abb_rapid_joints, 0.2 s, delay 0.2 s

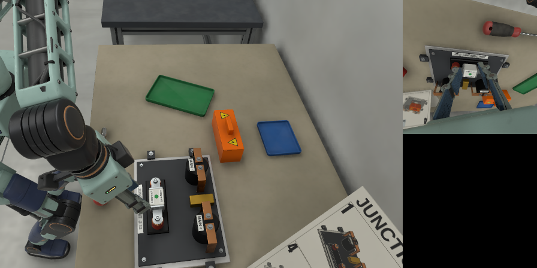R joints 5 44 -62 92 60 77 66, 472 -320 99, 29 18 -94, -54 84 0, 45. Torso joints 296. Camera 555 -620 674, 7 63 -77, 100 0 9
MoveAbsJ [4.6,43.6,-62.5,92.4,60.1,76.9,66.3], vmax, fine, tool0;
g_MoveTo 45.0;
Set_torso [296.1];

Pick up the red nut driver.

MoveAbsJ [20.2,47.3,-49.9,81.9,55.6,94.4,34.1], vmax, fine, tool0;
g_MoveTo 53.1;
